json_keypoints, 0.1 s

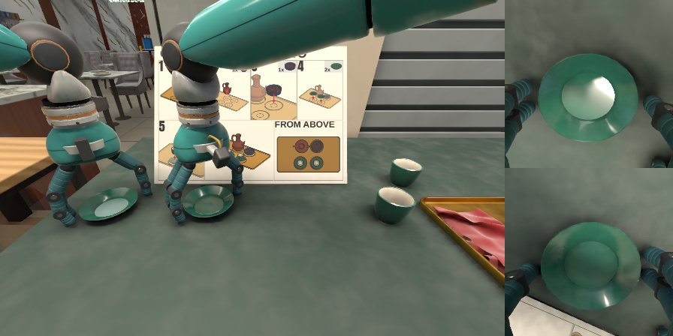R 506 79 19, 0 0 -100, -58 82 0, 102, tips 0 -59 147, 12 60 147, -12 60 147. L 500 261 18, -1 0 -100, 58 -81 0, 106, tips 0 62 145, 12 -61 147, -12 -61 147. Base. Head 0 30. Camera 199 0 261, 87 0 -50, 0 -100 0
{"right": {"points": [505.8, 78.5, 138.6, 540.9, 29.0, 18.4, 470.7, 128.9, 18.8], "thumb": [0.0, -59.3, 146.5], "index": [11.5, 60.0, 147.3], "middle": [-11.5, 59.8, 147.2]}, "left": {"points": [500.5, 260.9, 138.4, 536.5, 209.6, 18.2, 463.0, 312.2, 18.7], "thumb": [0.0, 62.3, 145.3], "index": [11.5, -60.9, 146.9], "middle": [-11.5, -61.0, 146.7]}, "base": [0.0, 0.0, 0.000], "head": [-0.001, 0.521]}

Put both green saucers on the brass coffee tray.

{"right": {"points": [505.9, 78.4, 138.8, 541.9, 27.9, 18.7, 470.1, 129.9, 19.0], "thumb": [0.0, -60.3, 145.5], "index": [11.5, 59.0, 146.3], "middle": [-11.5, 58.8, 146.2]}, "left": {"points": [500.5, 261.0, 138.6, 536.5, 209.7, 18.3, 463.0, 312.3, 18.8], "thumb": [0.0, 60.3, 145.3], "index": [11.5, -61.5, 146.8], "middle": [-11.5, -61.9, 146.6]}, "base": [0.0, -0.2, 0.000], "head": [0.000, 0.520]}
